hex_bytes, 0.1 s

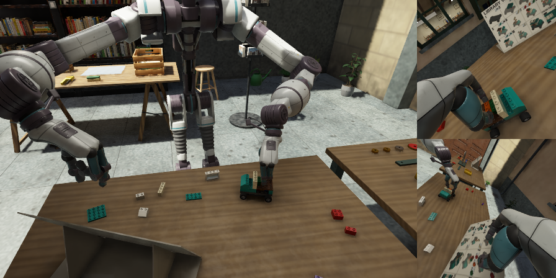R -303 405 483, 0 100 0, 96 0 -26, 26, tips 22 26 153, 22 90 155, 9 54 92. L 215 636 756, 0 100 0, 14 0 99, 12, tips 22 -36 152, 23 -81 154, 9 -56 79. Base. Camera 723, 0 52 86, 100 1 0

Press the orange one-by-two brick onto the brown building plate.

800800800800800800C928008008008008008008008008007F580A800800800800FFF800800800800800800800800800800800800
